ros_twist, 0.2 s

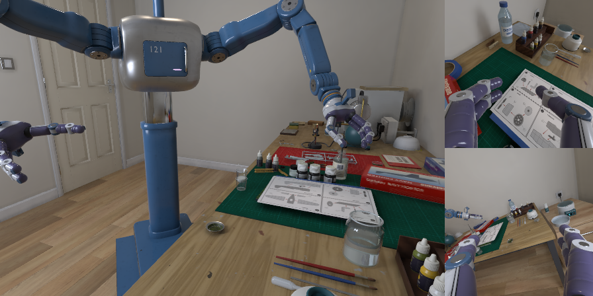R 583 -316 951, 62 77 -14, 69 -62 -37, 126, tips 0 -75 146, 12 74 147, -12 74 147. L 664 418 918, 75 -15 -65, -20 -98 0, 55, tips 0 37 145, 12 -35 147, -12 -36 147. Camera 1170 -185 1086, -89 37 -26, 38 93 0

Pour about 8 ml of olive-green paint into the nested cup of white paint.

right_twist: {linear: {x: 0.000, y: 0.000, z: 0.000}, angular: {x: 0.00, y: 0.00, z: 0.00}}
right_gripper: {position: 0.126}
right_thumb: {thumb_x: 0.000, thumb_y: 0.000, thumb_z: 0.000}
right_index: {index_x: 0.000, index_y: 0.000, index_z: 0.000}
right_middle: {middle_x: 0.000, middle_y: 0.000, middle_z: 0.000}
left_twist: {linear: {x: 0.042, y: 0.209, z: 0.017}, angular: {x: -0.08, y: -0.22, z: 0.21}}
left_gripper: {position: 0.056}
left_thumb: {thumb_x: 0.000, thumb_y: 0.000, thumb_z: 0.000}
left_index: {index_x: 0.000, index_y: 0.000, index_z: 0.000}
left_middle: {middle_x: 0.000, middle_y: 0.000, middle_z: 0.000}
